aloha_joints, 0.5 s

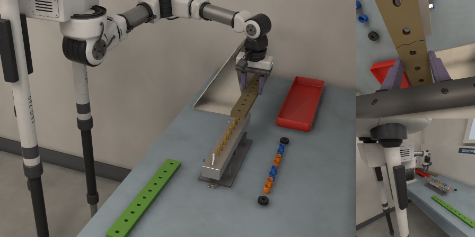R joints -77 100 91 100 87 90 -110, 699 265 168, 0 13 -99, -100 3 0, 45. Torso joints 678. Base. Camera 925 -1124 797, -29 83 -47, 94 34 3
[-1.352, 1.747, 1.587, 1.738, 1.518, 1.571, -1.923, 0.41, 0.678, 0.000, 0.000, 0.000]

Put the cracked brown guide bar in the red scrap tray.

[-1.363, 1.734, 1.610, 1.423, 1.540, 1.554, -1.598, 0.32, 0.678, 0.000, 0.000, 0.000]
